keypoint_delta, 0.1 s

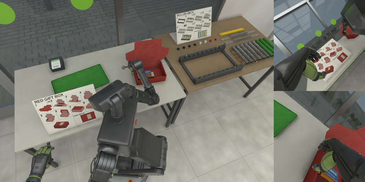R -24 1196 1010, 0 100 3, -30 -2 95, 58, tips 15 10 125, 21 83 126, 4 83 125, -12 83 122, -27 86 109. L -454 1036 259, 2 79 62, -3 62 -79, 51, tips 15 -14 124, 21 -79 125, 4 -80 125, -12 -80 122, -28 -82 109. Base. Camera 1319, 2 83 55, 100 -2 0

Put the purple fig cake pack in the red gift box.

R443506495503500495494500501t500500500i500501500m500500500r500501500l500501500 L500500500501502497501497504t500500500i500500500m500500500r500500500l500500500 B500500500
